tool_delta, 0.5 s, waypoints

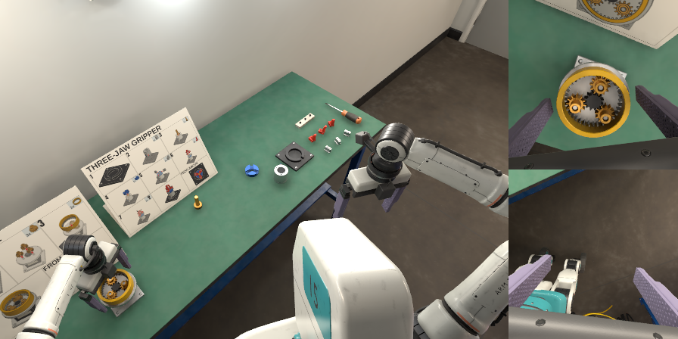R 279 747 463, 0 100 0, 97 0 25, 128. L -423 1025 370, 1 100 -1, 28 0 96, 128. Base. Camera 1103, 0 78 63, 100 0 0

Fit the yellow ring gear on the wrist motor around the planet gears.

R500500500 L494497440
